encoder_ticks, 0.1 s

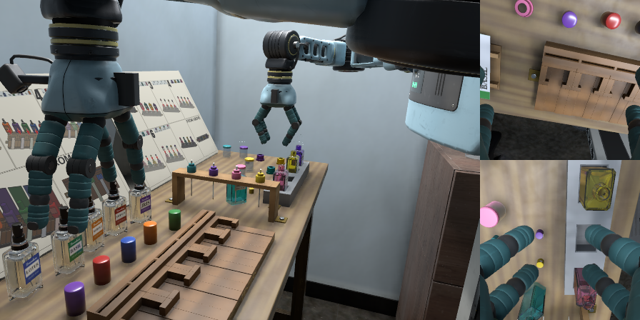R joints 76 75 -76 131 -92 93 67, 363 -259 122, -1 0 -100, -98 19 1, 38, tips 18 -27 131, 19 27 131, -19 27 131, -19 -27 131. L joints 88 50 -81 83 -92 98 -56, 539 283 165, 0 0 -100, 0 -100 0, 112, tips 19 66 131, 19 -66 131, -19 -66 131, -19 66 131. Torso joints 640. Base. Camera 349 613 301, 11 -96 -27, -99 -13 4
2914,2897,1179,3538,996,3106,2806,38,18,-27,131,19,27,131,-19,27,131,-19,-27,131,3054,2612,1126,2996,1000,3159,1406,112,19,66,131,19,-66,131,-19,-66,131,-19,66,131,640,0,0,2048

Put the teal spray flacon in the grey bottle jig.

2949,2725,1152,3454,984,3125,2893,38,18,-28,131,19,27,132,-19,27,131,-19,-26,131,3057,2611,1128,2995,1002,3163,1405,112,19,66,131,19,-66,131,-19,-66,131,-19,66,131,637,0,0,2048
